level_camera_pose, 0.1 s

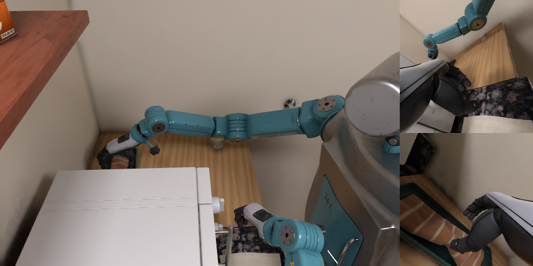R -270 728 779, -21 98 -1, -97 -21 -12, 61, tips 15 9 124, 21 84 125, 4 85 125. L 132 716 526, -14 97 22, 52 26 -81, 35, tips 15 -21 124, 21 -72 125, 4 -71 125. Base. Camera 1704, 0 60 80, 100 0 0
R432682445479598499403479488061t500500500i500500500m500500500 L533679381486597522552526419035t500500500i500500500m500500500 B500500500

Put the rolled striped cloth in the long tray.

R433677444481598498402481488060t500500501
